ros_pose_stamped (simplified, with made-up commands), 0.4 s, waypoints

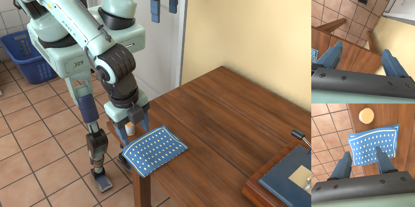R 483 -155 79, 0 16 -99, 0 99 16, 56. L 216 166 236, 0 0 -100, -26 97 0, 91. Camera 906 -421 591, -60 48 -64, 62 78 0
right_pose: {position: {x: 0.4827, y: -0.1546, z: 0.0789}, orientation: {x: 0.001, y: 0.997, z: 0.079, w: 0.000}}
right_gripper: {position: 0.0561}
left_pose: {position: {x: 0.2159, y: 0.1657, z: 0.2361}, orientation: {x: -0.129, y: 0.992, z: 0.001, w: 0.001}}
left_gripper: {position: 0.0914}

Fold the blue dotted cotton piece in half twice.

right_pose: {position: {x: 0.4708, y: -0.0606, z: 0.0605}, orientation: {x: 0.014, y: 1.000, z: 0.008, w: 0.001}}
right_gripper: {position: 0.0429}
left_pose: {position: {x: 0.2158, y: 0.1657, z: 0.2360}, orientation: {x: -0.129, y: 0.992, z: 0.001, w: 0.001}}
